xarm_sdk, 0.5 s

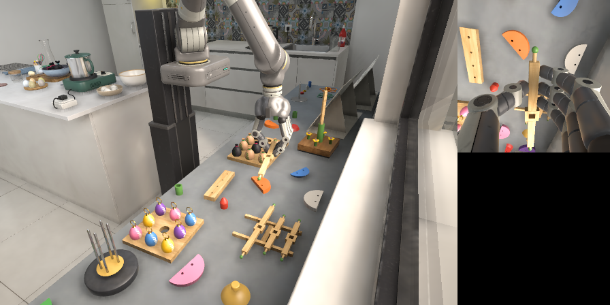R 528 -228 1002, 6 -3 -100, 98 18 5, 11, tips 0 -19 176, 30 15 178, 0 15 178, -30 16 178. Base. Camera 840 -1044 1451, -45 76 -48, 87 49 -3
arm.set_servo_cartesian([527.8, -227.5, 1002.0, 177.1, 2.2, 100.4])
arm.set_gripper_position(61)
arm.move_thumb(0.0, -18.9, 176.0)
arm.move_index(30.3, 15.2, 178.0)
arm.move_middle(0.0, 15.2, 178.2)
arm.move_ring(-30.3, 15.6, 178.4)
base.move(0.0, 0.0, 0.0)

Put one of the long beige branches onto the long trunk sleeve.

arm.set_servo_cartesian([531.2, -124.8, 1057.2, 176.6, 2.0, 108.6])
arm.set_gripper_position(0)
arm.move_thumb(0.0, -6.3, 171.2)
arm.move_index(30.3, 9.2, 176.0)
arm.move_middle(0.0, 7.9, 175.9)
arm.move_ring(-30.3, 9.0, 176.2)
base.move(-0.1, 0.0, 0.0)
